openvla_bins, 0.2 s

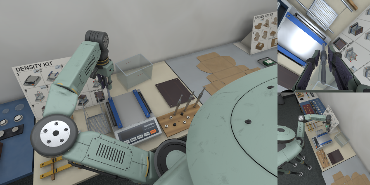R -161 -36 730, -2 65 76, -89 -36 29, 23. Base. Camera 1542, 1 -65 -76

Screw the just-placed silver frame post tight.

128 128 128 128 128 127 48 128 128 128
